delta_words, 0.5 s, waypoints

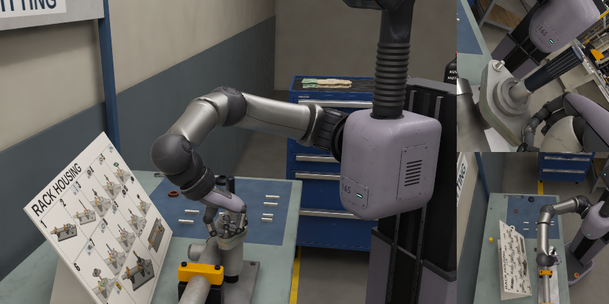R -5 436 807, 0 100 0, 98 0 18, 0, tips 14 30 90, 16 45 91, 6 38 56, -8 34 50. Base. Camera 572, 0 31 95, 100 1 0

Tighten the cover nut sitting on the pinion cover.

R left 3 cw 45t501505499i501494498m500500497r500502498 B500500500
